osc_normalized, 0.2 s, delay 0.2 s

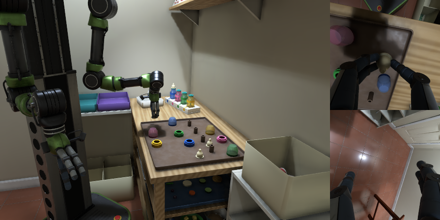R 470 -320 947, 66 -17 -73, 71 -18 68, 126, tips 0 -75 146, 12 74 147, -12 74 147. L 256 392 888, 0 -1 -100, -77 64 -1, 21, tips 0 18 145, 12 -20 147, -12 -20 147. Base. Camera 994 -642 1350, -51 80 -32, 84 54 0

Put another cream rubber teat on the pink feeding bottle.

[0.000, 0.000, 0.000, 0.000, 0.000, 0.000, -1.00, 0.000, 0.000, 0.000, 0.000, 0.000, 0.000, 0.000, 0.000, 0.000, -0.021, 0.252, 0.074, -0.001, 0.006, -0.021, 0.89, 0.000, 0.000, 0.000, 0.000, 0.000, 0.000, 0.000, 0.000, 0.000, 0.000, 0.000, 0.000]
